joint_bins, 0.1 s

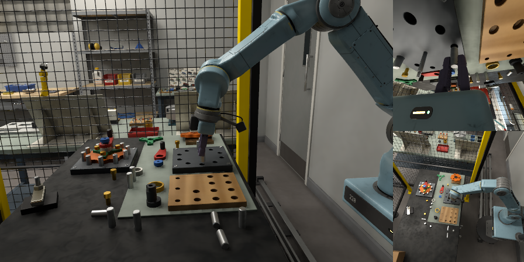R joints 6 34 3 92 -15 51 -16, 636 -33 59, 18 1 -98, -1 100 0, 13. Torso joints 586. Base. Camera 685 692 318, -5 -96 -27, -100 6 -3

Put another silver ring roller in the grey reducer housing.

128 129 128 128 128 127 128 1 128 128 128 128
